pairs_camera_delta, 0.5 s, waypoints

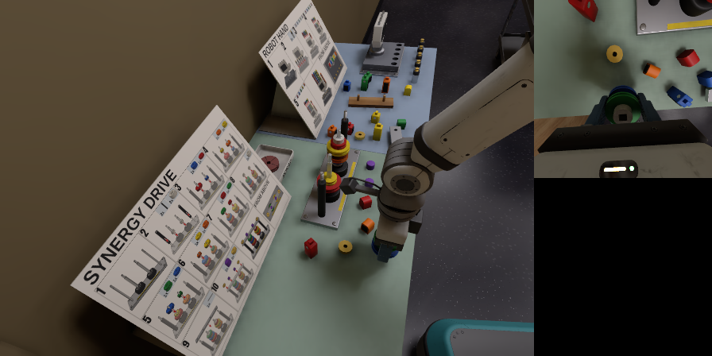R 241 133 637, 12 67 73, 37 -71 59, 52. Camera 638, -12 -67 -73

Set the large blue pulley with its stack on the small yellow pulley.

position x=-37 y=-100 z=-43 rotation rx=+0.0 ry=+0.1 rz=-0.1 grip=-10
